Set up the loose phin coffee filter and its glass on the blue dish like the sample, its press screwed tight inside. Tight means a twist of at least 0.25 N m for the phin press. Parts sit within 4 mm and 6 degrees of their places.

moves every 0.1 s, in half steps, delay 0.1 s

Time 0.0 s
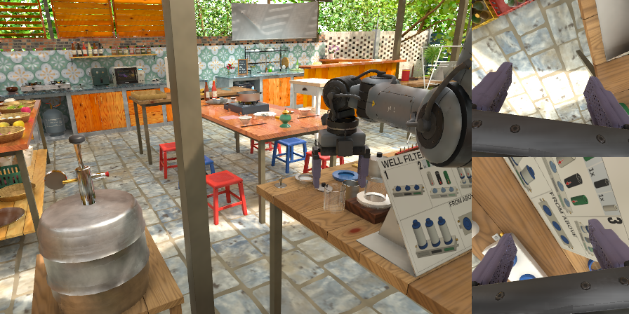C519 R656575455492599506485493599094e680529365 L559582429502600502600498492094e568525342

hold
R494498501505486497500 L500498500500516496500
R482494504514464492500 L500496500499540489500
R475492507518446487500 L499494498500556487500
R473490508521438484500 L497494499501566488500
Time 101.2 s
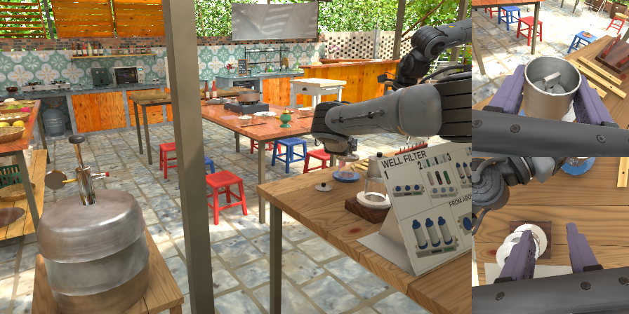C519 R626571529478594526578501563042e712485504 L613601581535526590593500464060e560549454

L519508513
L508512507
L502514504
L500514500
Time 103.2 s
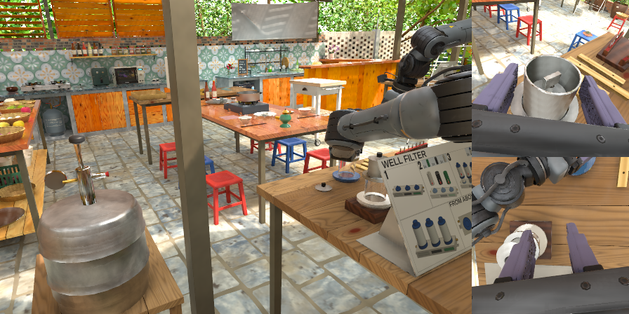C519 R626571529478594526578501563042e712485504 L616607583535526590593500464080e570555456

L487452473e439452493
L482436462e425436486
L474446448494498501500
L463472429481492502500
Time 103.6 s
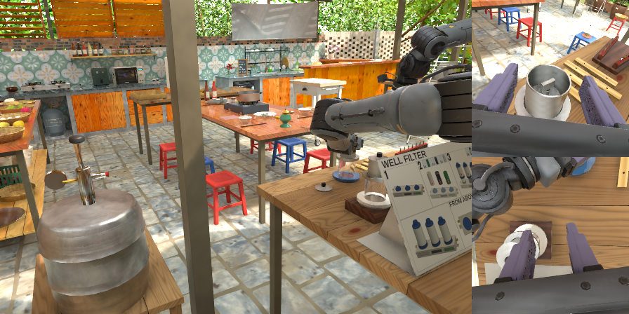C519 R626571529478594526578501563042e712485504 L614597578534526590593500464080e558545454

L455500415470486503500
L448522410464482503500
R494510505502498499500 L444536407462480504500
R480530514502496499500e472508506 L443540405460480505500
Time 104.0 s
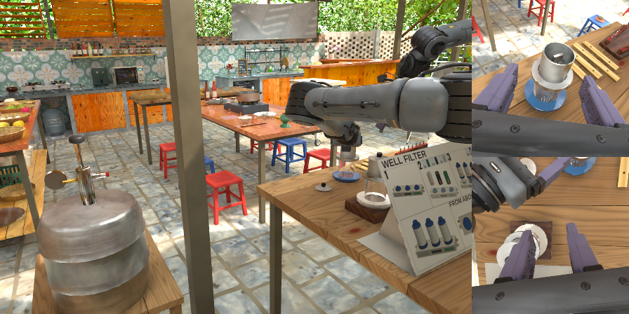C519 R626571528478594526578501563042e712485504 L604596560525544586597496474080e541534446

R463550521500494500500 L442542403458480504500
R451566527501494502500 L441538404458480504500e471470476
R443576530503492501500 L442540401459480506500e480470481
R442578531503492501500 L441538400459480506500
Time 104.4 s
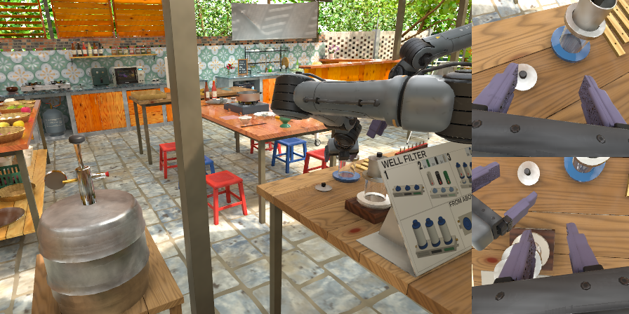C519 R619581533477594526576500566042e704490507 L592604539512568572599493491080e533529439

R443578533503492501500 L443538399458478504500
R443578533502492504500 L443538401458478504500
R443578533502492504500 L447534408462480504500
R444578532503492503500 L454530420467484504500
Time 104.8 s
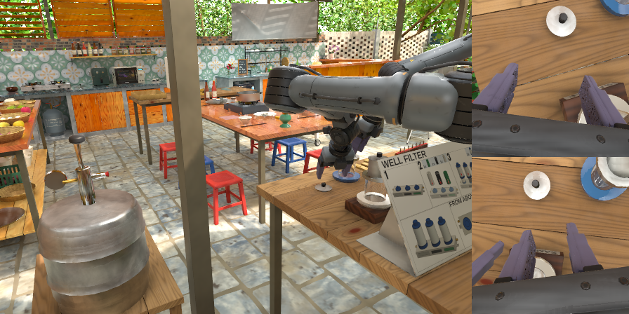C519 R606599540474593526571500570042e690502510 L579612517499587550600496508080e529525434

R442578531503492503500 L468520444475488503500
R444576532503492501500 L487510475
R450568530503492501500
R460554523503494503500
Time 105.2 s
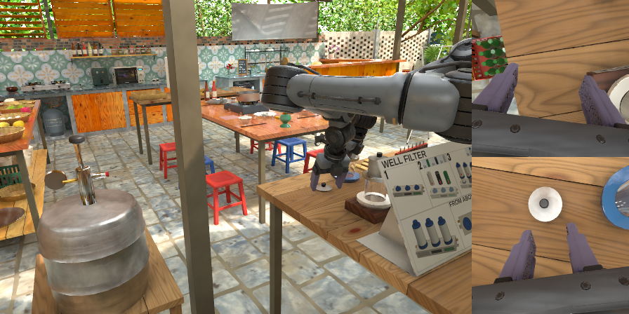C519 R593616547472593525567500574042e675516509 L572616505494594535599500517080e527524433

R475534513503496501500
R490514507
L500500500
hold
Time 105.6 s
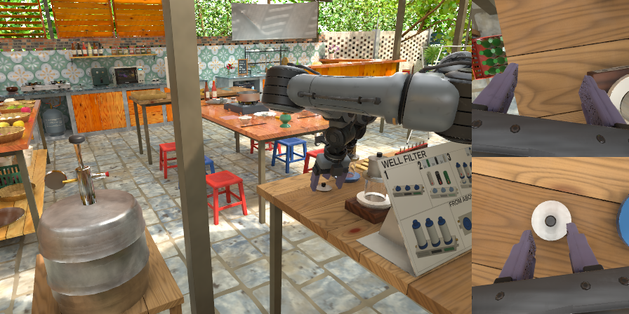C519 R587624550471592525564499577042e668524507 L572616505494594534599500517080e528525433

hold
R494514505
R489530509499500503500
R486536508
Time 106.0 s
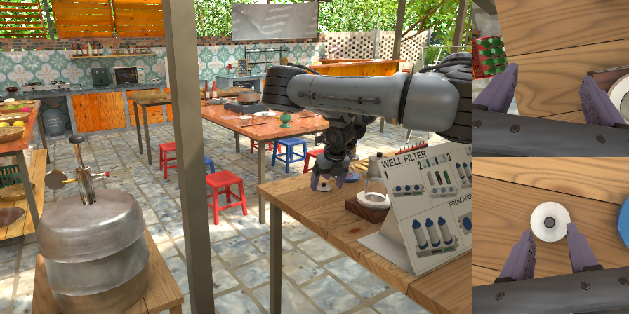C519 R587625551471592526564499577042e667525506 L573616505494594534599500517080e527525433

R487534510
R487532510e483546488
R488528508e488542488 Le499492503
R495518504e492522493
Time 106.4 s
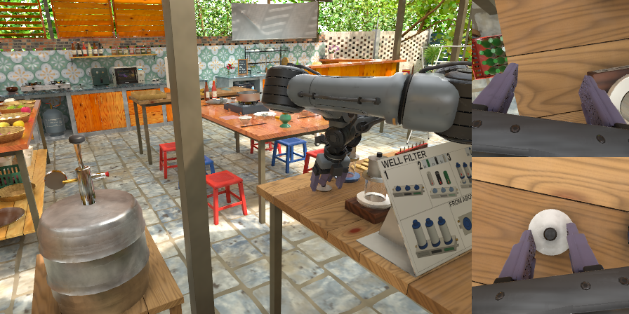C519 R584633553470592525564500577042e663534504 L572616505494594534599500517080e527525433

R499504503501500502500e502502499
hold
R500498500500500500469
hold
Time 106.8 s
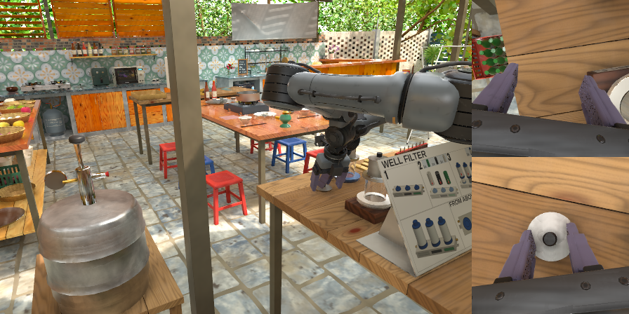C519 R583635554469592525564501577042e663537503 L573616505494594534599500517080e528523433

hold
R501500502
hold
hold
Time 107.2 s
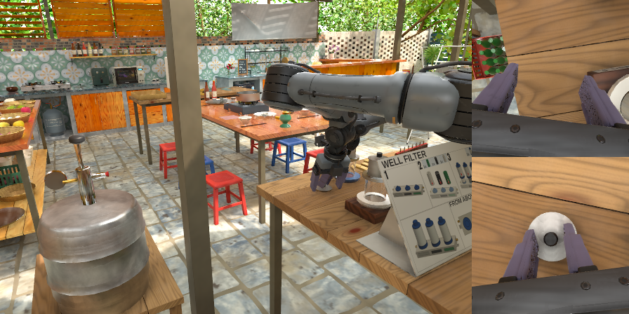C519 R583635554469592525564500577027e662537503 L573616505494594534599500517080e528524433

hold
hold
R500498500500500500493
R500488500
R500474500
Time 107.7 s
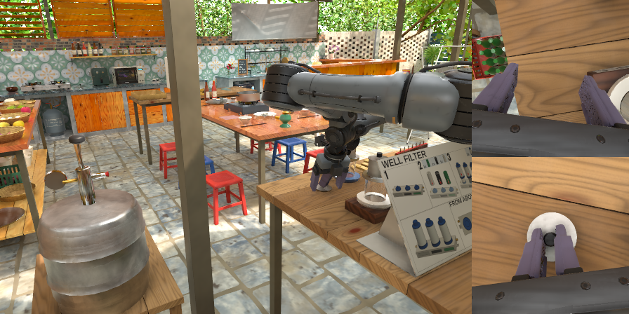C519 R583635554469592525564500577016e663537503 L573616505494594534599500517080e528524433

R500458500
R500448500
R501456502
R500472500
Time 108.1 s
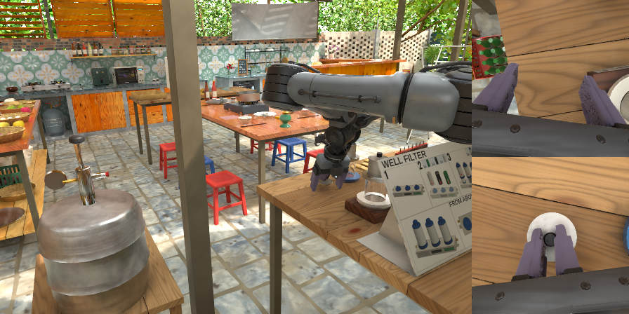C519 R583627554469592525564500577016e665530505 L573616505494594534599500517080e528524433

R499486498
hold
hold
hold
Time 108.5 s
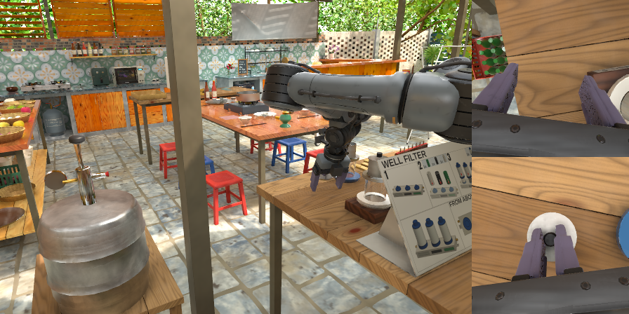C519 R583623554469592525564500577016e666528505 L572616505494594534599500517080e528524433

R512482508500504500500
R525462517500508500500
R538442529500510500500
R545432530500512500500
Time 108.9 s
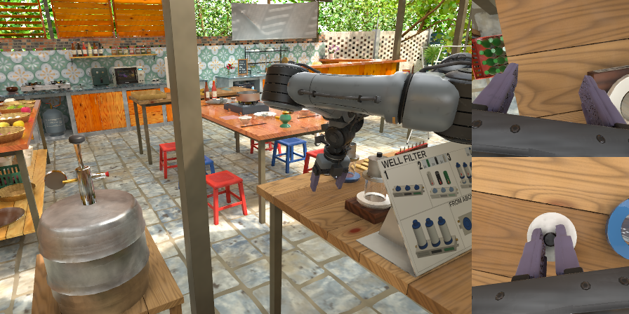C519 R587617556470592527567500574016e668525507 L572616505494594534599500517080e528524433

R545426530500512500500
R543424531500512500500
R544422533499514498500
R544424535499516498500
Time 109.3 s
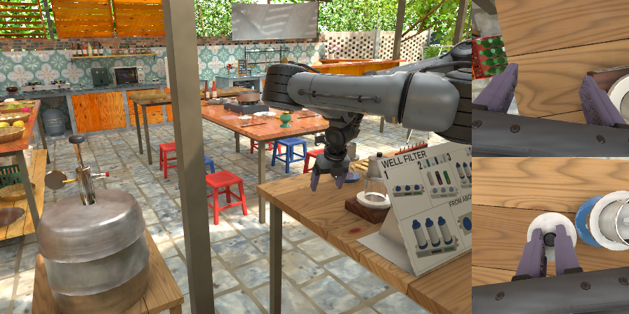C519 R597600564473592530574500567016e678515510 L573616505494594534599500517080e528524433

R550444543500520500500
R556466549500522500500
R549486546500518500500
R537500533500514500500e505496502
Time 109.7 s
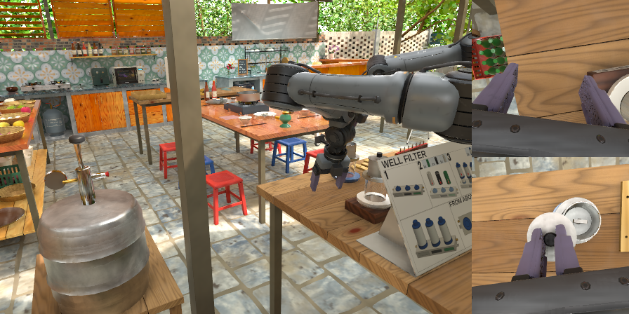C519 R608589573478592533583500555016e684508510 L573616505494594534599500517080e528524433

R519504518e504498500
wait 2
R500500500
R501500502
R504502509
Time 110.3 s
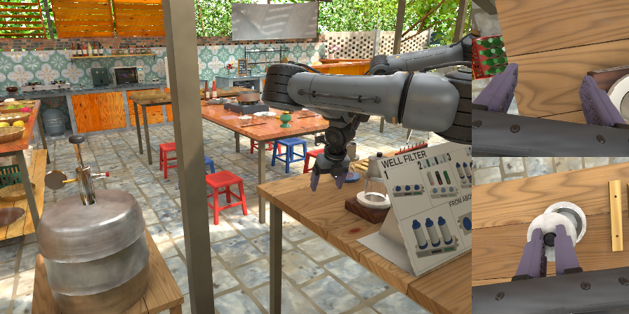C519 R612590577479592534586500552016e685508511 L573616505494594534599500517080e528524433

R508506514
R510508517
R510510517
R508512514
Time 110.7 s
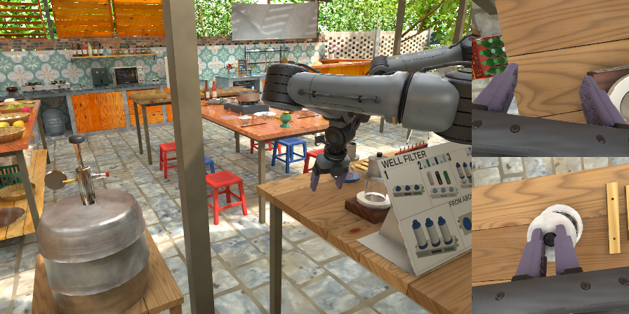C519 R613591579479592534586500552016e685509511 L573616505494594534599500517080e528524433

R506514508
R503514505
R501514502
R500514500
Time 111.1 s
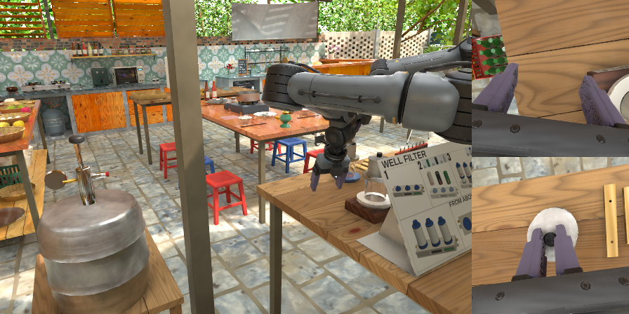C519 R615594582479592534586500552016e685511511 L573616505494594534599500517080e528524433

R500514500499500498500
R500514500
R500510500
R501504502
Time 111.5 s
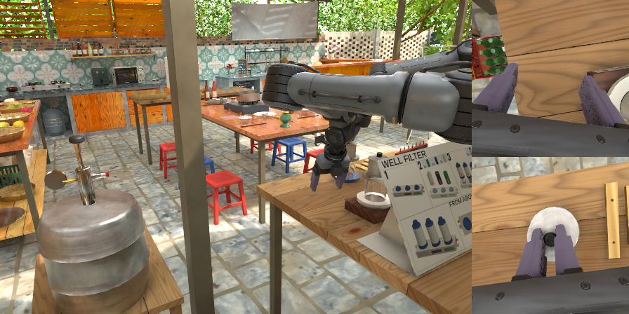C519 R615597581480592534586500552016e684513511 L572616505494594534599500517080e528524433

hold
R500502500
hold
R500502500500500500520
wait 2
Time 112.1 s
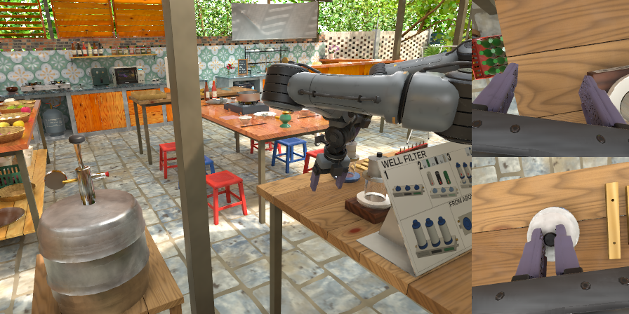C519 R615597582480592534586500552016e684514511 L573616505494594534599500517080e528524433

hold
R500500500
hold
R500496500
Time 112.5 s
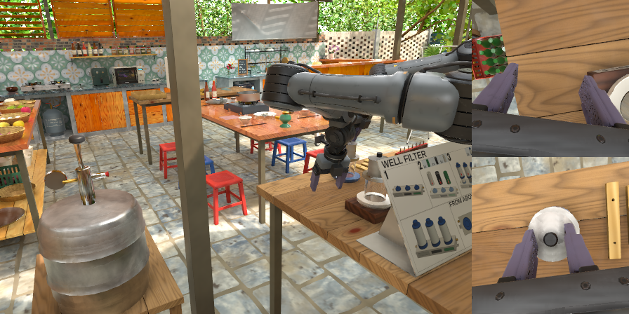C519 R615598582480592534586500552036e684514511 L573616505494594534599500517080e528524433

R503488497
R507474490500500500534
R514454478
R521440464
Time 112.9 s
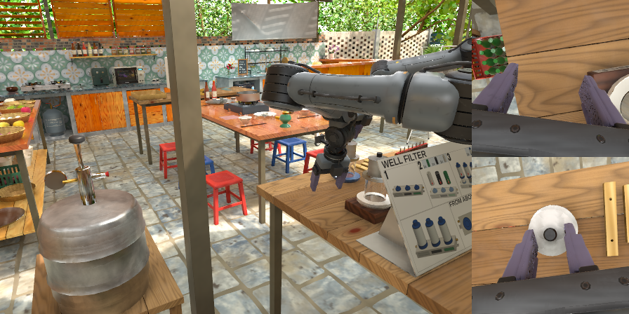C519 R616593580480592534586500552036e686512512 L572616505494594534599500517080e528524433

R528440452
R533446443
R536448439e562454491
R535452442e556458488
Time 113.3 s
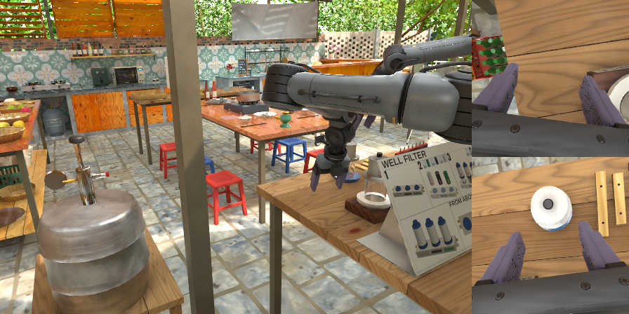C519 R622580569479592534586500552070e698502511 L573616505494594534599500517080e528524433

R527462454
R520472467
R510486482
R504498494
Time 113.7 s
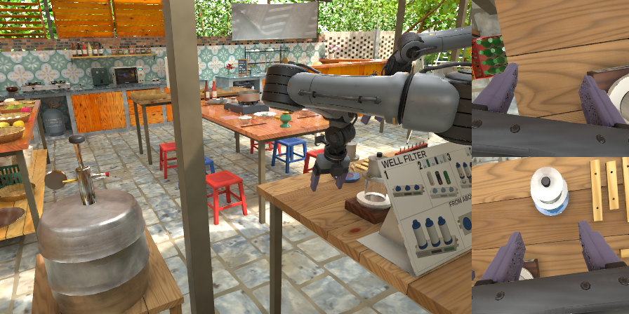C519 R628572560479592534586500552070e709495509 L573616505494594534599500517080e528524433

hold
R500500500
hold
hold
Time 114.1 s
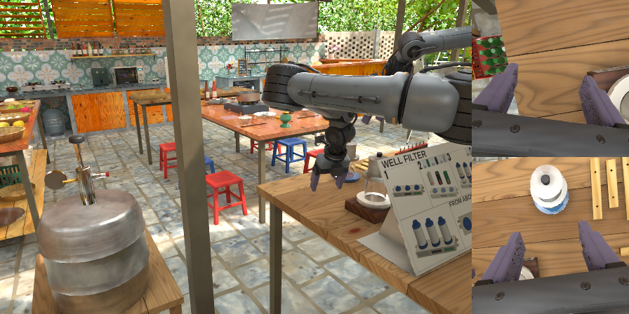C519 R628573560480592534586500552070e709494509 L573616505494594534599500517080e528524433

hold
hold
hold
hold
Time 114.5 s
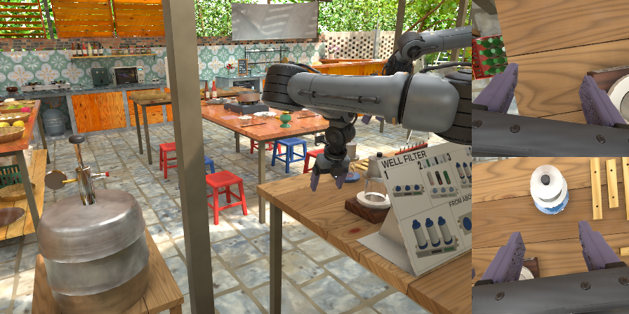C519 R628573560480592534586500552070e709494509 L573616505494594534599500517080e528524433

done
